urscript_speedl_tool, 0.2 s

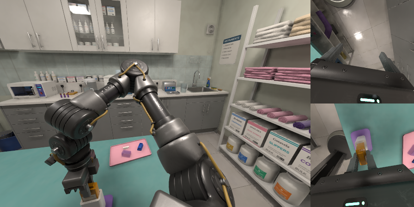R -234 404 240, 0 100 0, -22 0 98, 23. L -548 294 -319, 0 100 0, -44 0 -90, 110. Base. Head -64 20. Camera 557, 0 34 94, 100 0 0

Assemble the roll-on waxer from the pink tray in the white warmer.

speedl(in_tool([0.000, 0.001, 0.026, 0.00, 0.00, 0.00]), a=5) # right
rq_move(255) # right
speedl(in_tool([0.000, 0.000, 0.000, 0.00, 0.00, 0.00]), a=5) # left
rq_move(0) # left
set_base([0.000, 0.000, 0.00])
set_head([0.00, 0.00])
